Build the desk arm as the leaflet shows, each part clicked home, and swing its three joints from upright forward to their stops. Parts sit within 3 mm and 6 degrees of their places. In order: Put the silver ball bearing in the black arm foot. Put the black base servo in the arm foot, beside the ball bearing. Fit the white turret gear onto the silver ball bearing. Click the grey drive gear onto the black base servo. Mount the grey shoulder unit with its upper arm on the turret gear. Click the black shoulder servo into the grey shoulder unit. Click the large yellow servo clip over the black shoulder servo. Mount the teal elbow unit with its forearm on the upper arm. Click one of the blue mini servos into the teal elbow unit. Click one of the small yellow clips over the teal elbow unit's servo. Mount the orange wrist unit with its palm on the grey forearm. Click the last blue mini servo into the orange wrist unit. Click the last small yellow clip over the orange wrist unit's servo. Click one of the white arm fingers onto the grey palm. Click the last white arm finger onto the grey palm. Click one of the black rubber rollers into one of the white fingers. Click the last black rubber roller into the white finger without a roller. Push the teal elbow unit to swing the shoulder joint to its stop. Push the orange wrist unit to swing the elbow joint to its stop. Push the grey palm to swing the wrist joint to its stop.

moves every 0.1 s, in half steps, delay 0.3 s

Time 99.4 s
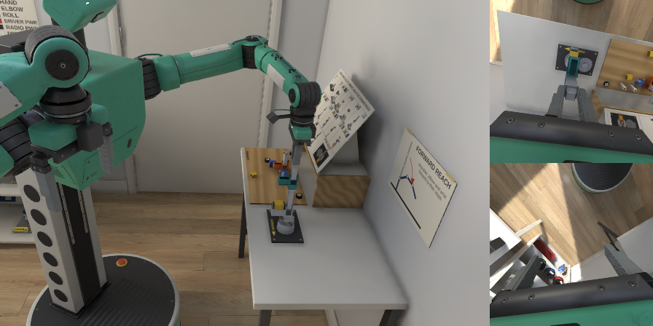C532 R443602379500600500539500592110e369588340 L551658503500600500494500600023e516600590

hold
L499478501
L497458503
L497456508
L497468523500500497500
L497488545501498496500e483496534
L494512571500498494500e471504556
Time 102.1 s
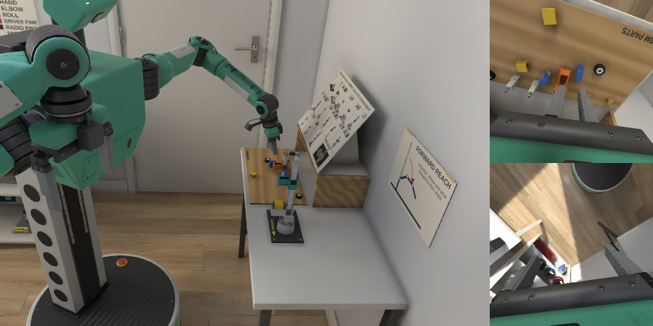C532 R443602379500600500539500592110e369589340 L547708599524597503484501599023e461619644

hold
hold
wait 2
L499498499
hold
L499498499
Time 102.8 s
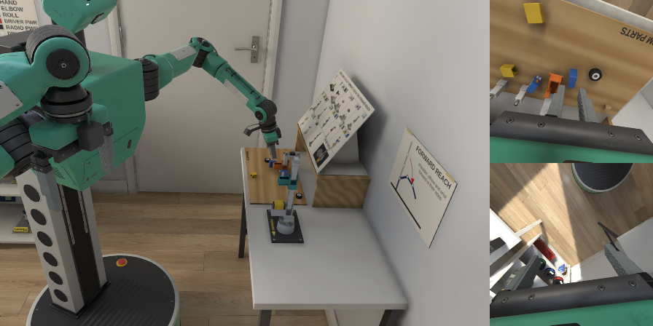C532 R443602379500600500539500592110e369589340 L547713601524597504484500599023e462619644

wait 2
L497516500500500497500
L499534501
L499538501
L499528501
L500518503500498500500
hold
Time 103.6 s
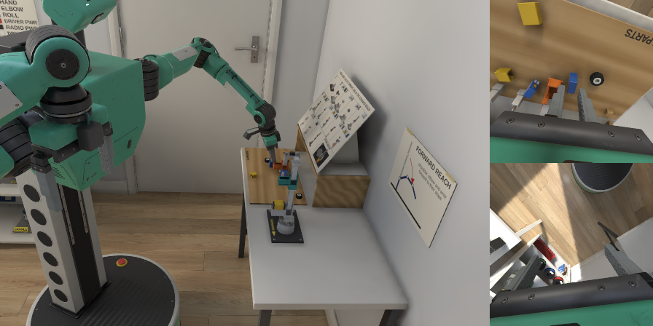C532 R443602379500600500539500592110e369589340 L547718601525597504484500599023e464620643

hold
hold
hold
hold
Re494492503 L504486501
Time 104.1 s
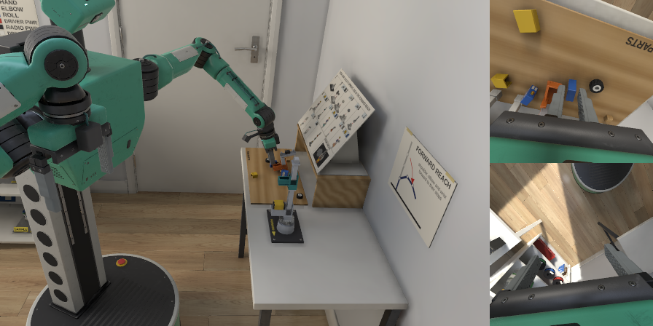C532 R442602379500600500539500592110e369589340 L546721601525597503483501599023e465620643

L504462501
L501432501
L497416500500502500500
L500426492500506503500
L506450486500510506500
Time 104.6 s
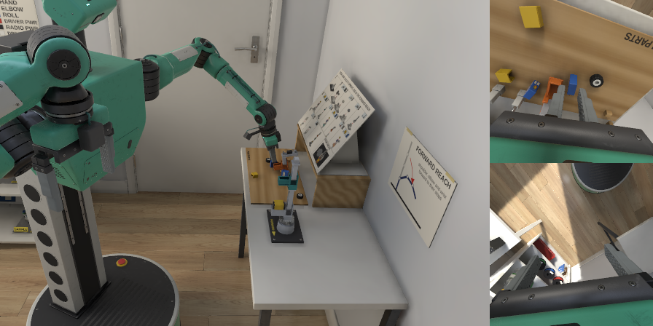C532 R443602379500600500539500592110e369588340 L547716601525597504483501599023e464620643

L519468470500524511500
L527478456500538517500
L533488445500546523500
L533500445504548524500
L530512451504542521500
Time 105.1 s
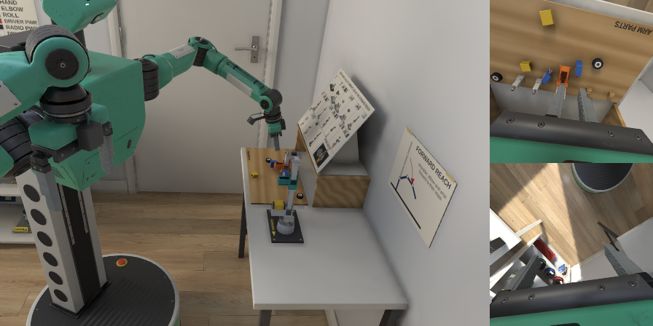C532 R443602379500600500539500592110e369588340 L550701596519598500497500600023e462619644

L523522461504534516500
L511536477503522509500
L503546492501510504500e531500480
L499546499e521500485
L500538500e514506489
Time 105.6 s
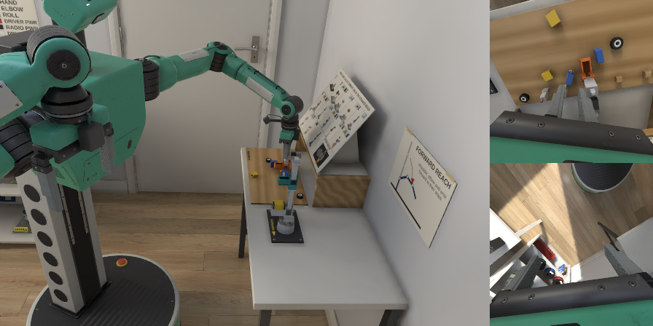C532 R443602379500600500539500592110e369588340 L557704584501600499534501594023e481620634

L497524500
hold
hold
hold
L503516500501502499500
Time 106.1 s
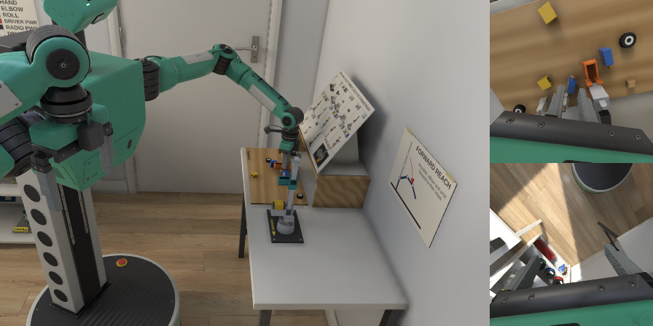C532 R443602379500600500539500592110e368588340 L558714583499600499536501593023e486621630

L504536499
L501538499
L500528500
L500514500
L497504500
hold
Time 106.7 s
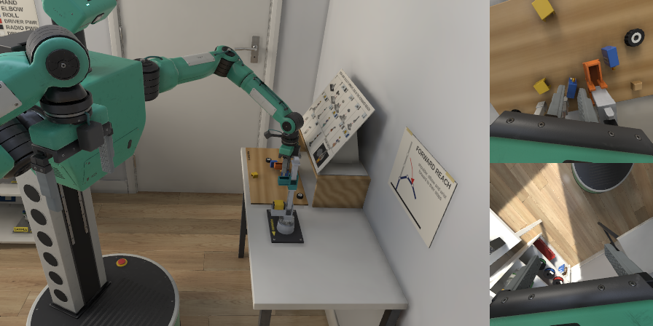C532 R443602379500600500539500592110e368588340 L558720583500600500537500593023e489622628

hold
L499498499500500500477
hold
hold
hold
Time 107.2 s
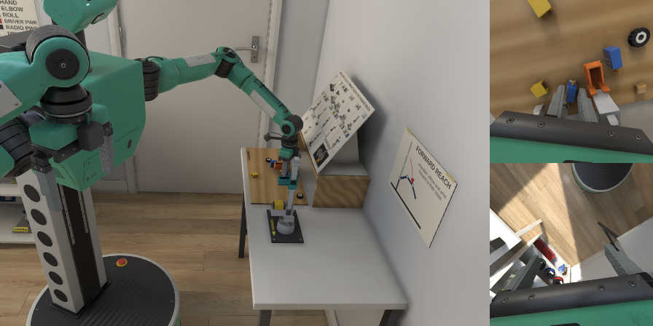C532 R443602379500600500539500592110e368588340 L558722583500600500537500593023e489623628

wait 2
L499478499
L497460497500502500500
L494452491500510500500
L489454483500518500500
L483452469501530499500
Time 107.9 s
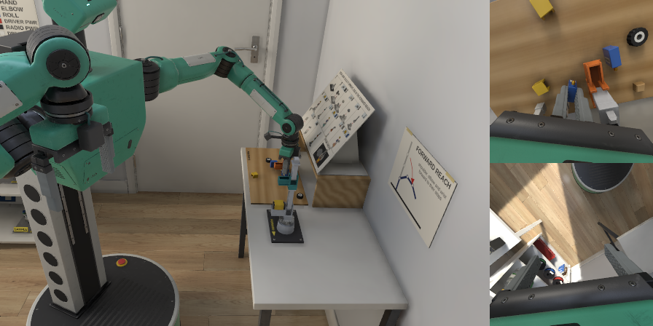C532 R443602379500600500539500592110e368588340 L559719583500600500537500593013e489623628

L479450456501542499500
L473440442501556499500
L469432429503568497500
L469430423503572497500e514484492
L471430422503574497500e523482486
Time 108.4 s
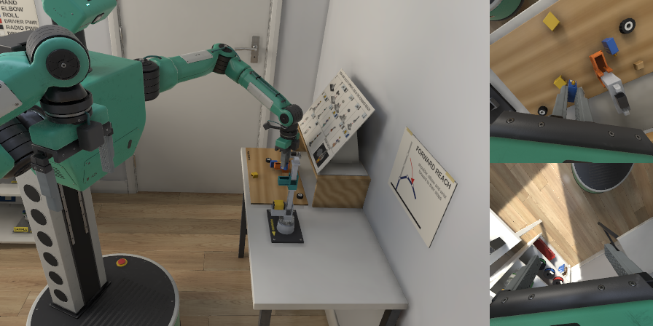C532 R443602379500600500539500592110e368588340 L555707575501600500561499579013e486620631

L472434421503574497500e523486480
L475438421500574497500e526486478
L476442422500574497500
L478444423500574497500
L479448422499574496500
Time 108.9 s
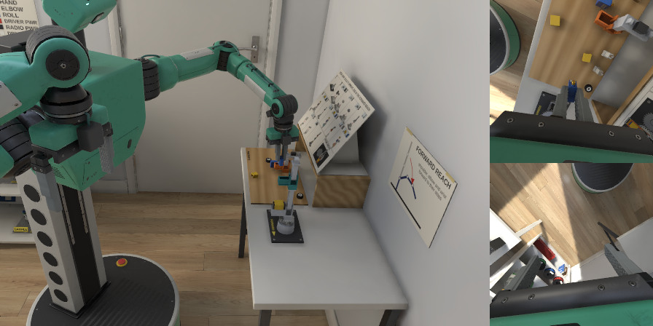C532 R443602379500600500539500592110e368588340 L547689555505600501597495523013e489617628

L482452422499574496500
L484458421497574497500e538480459
L486460421497574497500
L488462422497574497500
L489466424497572497500
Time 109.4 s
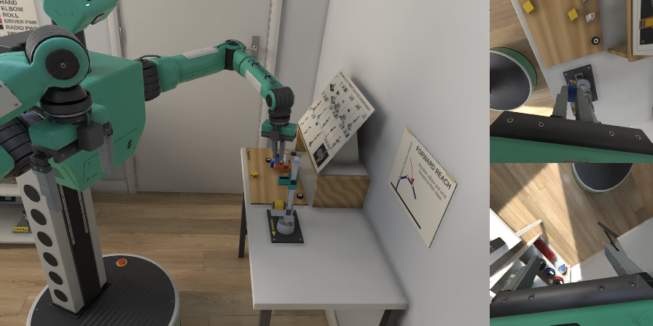C532 R443602379500600500539500592110e369588340 L542675534507600496589492455013e497613621

L491470425496572499500
L492476429496570499500e534484449
L495482441497560497500e530488454
L497484452497546497500e524496462
L502494467497532500500e517498472
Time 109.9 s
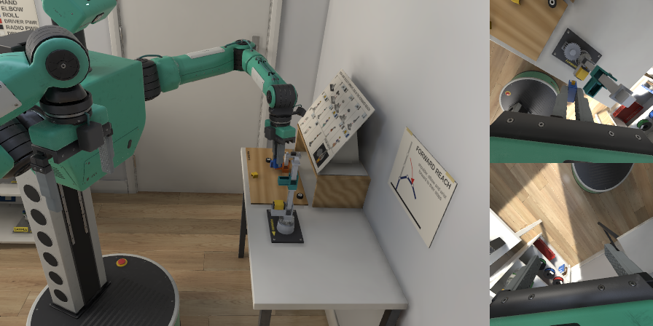C532 R443602379500600500539500592110e368588340 L539666513503599489540489409013e507609609

L510504479497522500500e513504479
L520512492499514499500e510510485
L524516499e509508486
L516512502
hold
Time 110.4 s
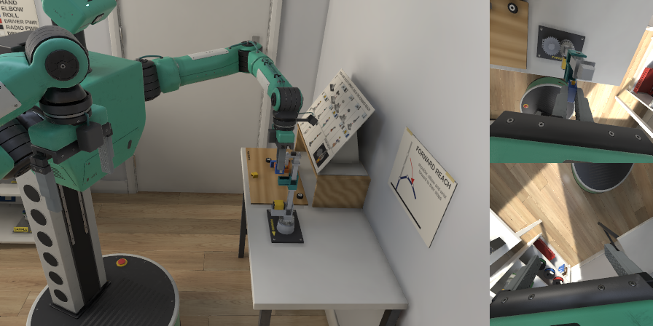C532 R443602379500600500539500592110e368588340 L540665503500599486507486401013e512608600

hold
L499498501
hold
hold
hold
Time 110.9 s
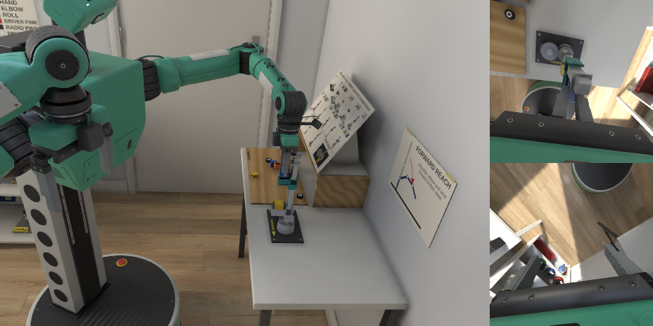C532 R442602379500600500539500592110e368588340 L543667503500599486505486401013e513609599

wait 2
L503504503
L506508503
L503506503
L500504503
L500502506
L500502508
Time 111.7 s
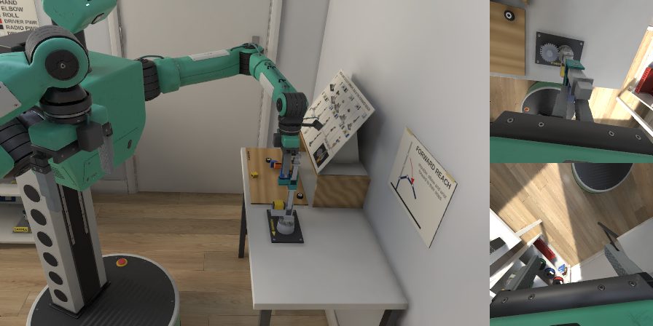C532 R443602379500600500539500592110e368588340 L544669503500599486505486401013e513609599

L500500508
L500502508
L500504508504500501500
L500506506507500501500
L499510501518500502500
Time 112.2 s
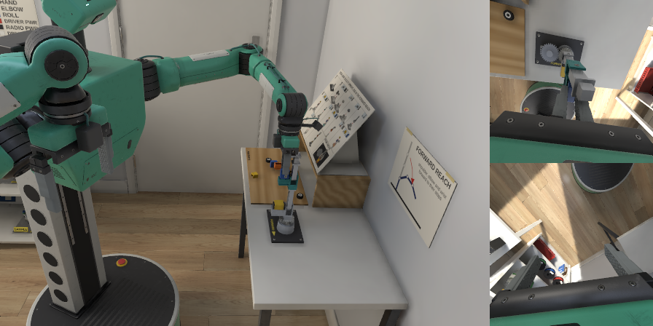C532 R442602378500600500539500592110e368588340 L544669503500599485505485401013e513610599

L499510499527498502500
L500504500521498502500
L500498503508500500500
hold
hold
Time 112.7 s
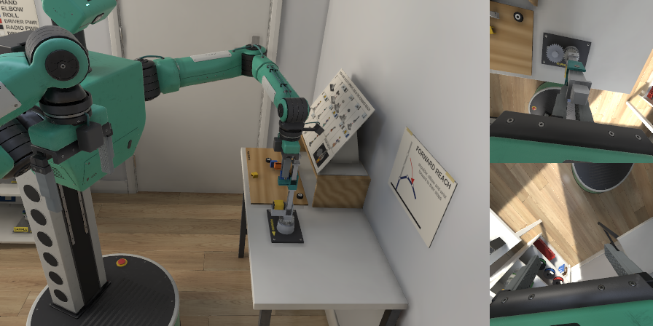C532 R443602378500600500539500592110e368588340 L544671503499600499506499400013e516609593

L497506503
L496516501
L497520503
L497518503
L497520503
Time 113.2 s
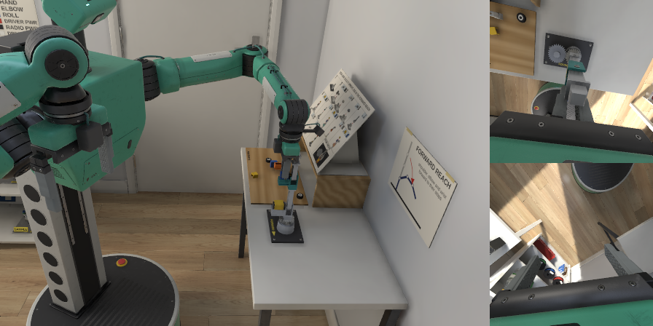C532 R442602379500600500539500592110e368588340 L544672503499600500506500400013e517608592

L497524503
L497524503
L497522503
L497510503
L497496503e500490497
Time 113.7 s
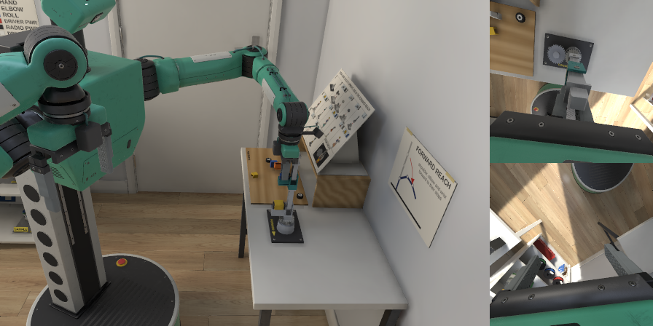C532 R442602379500600500539500592110e368588340 L544673502500600500506500400013e517609591

L497494503e500490497
Le500498500
hold
hold
L497496503500500500513
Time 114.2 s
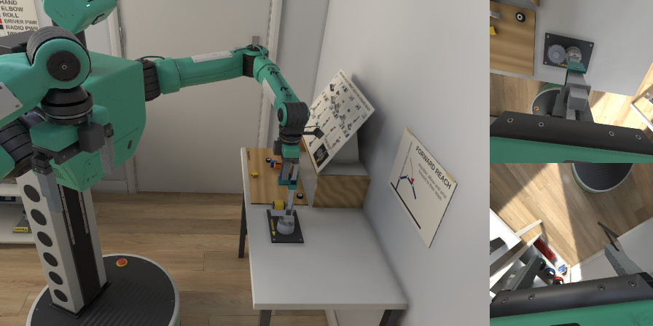C532 R443602378500600500539500592110e369588340 L544673502499600500506500400013e517608591

L499498501
L499500501
hold
hold
hold
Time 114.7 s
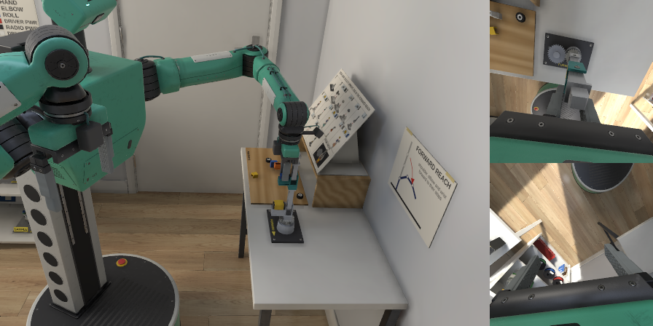C532 R442602379500600500539500592110e368588340 L544673503499600500506500400026e517608591

hold
hold
L499480501500500500507
L499460501
L497444503
L491444506500496500500
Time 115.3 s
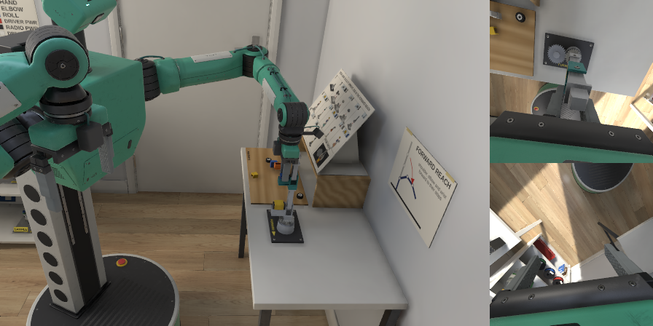C532 R443602379500600500539500592110e368588340 L544673503499600500506500400026e517609591

L483466517500486500500
L476498532500474500500
L471524554500458500500e476508549
L473538575500444500500e466512562
L482550588500434500500e457522573
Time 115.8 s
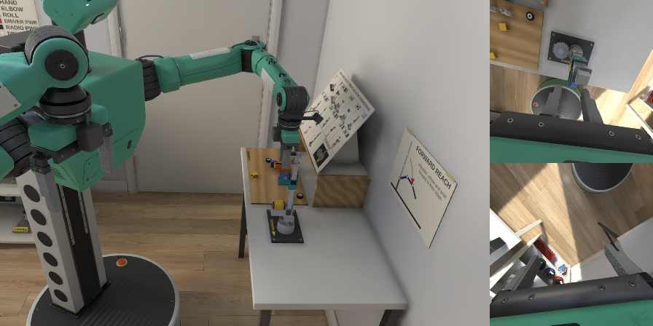C532 R442602378500600500539500592110e368588340 L542662505499600500513500401033e515605593

L494560593499428501500e454532570
L508566596500426500500e453532566
L516570596500428500500e454526556
L525570593500430500500
L529568592500430500500
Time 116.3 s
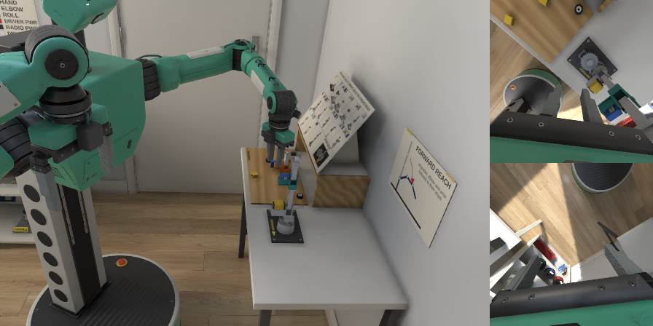C532 R443602379500600500539500592110e368588340 L538675526499600499565500424033e506610611

L532570592501432501500
L535570589501434501500
L538568586501436499500
L538566584501438499500
L534556571501448499500e496506504
